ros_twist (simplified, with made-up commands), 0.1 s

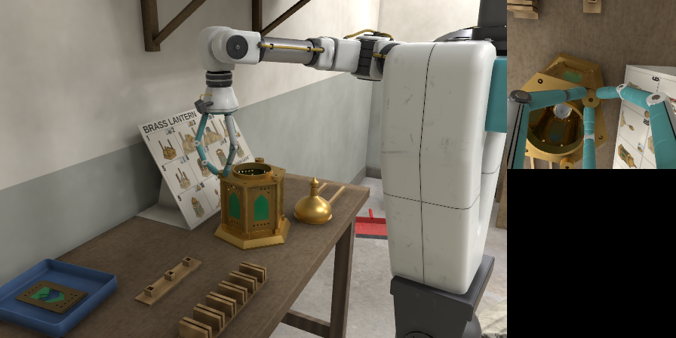R 556 -185 176, 0 0 -100, 96 -30 0, 18, tips 0 -14 198, 11 8 198, -17 6 199. Base. Camera -82 499 511, 59 -74 -33, -79 -62 -1

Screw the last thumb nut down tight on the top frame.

twist: {linear: {x: 0.007, y: 0.007, z: 0.000}, angular: {x: 0.00, y: -0.01, z: -1.36}}
gripper: {position: 0.003}
thumb: {thumb_x: 0.000, thumb_y: 0.000, thumb_z: 0.000}
index: {index_x: -0.003, index_y: -0.014, index_z: 0.000}
middle: {middle_x: 0.000, middle_y: 0.000, middle_z: 0.000}
cmd_vel: {linear: {x: 0.000, y: 0.000}, angular: {z: 0.00}}
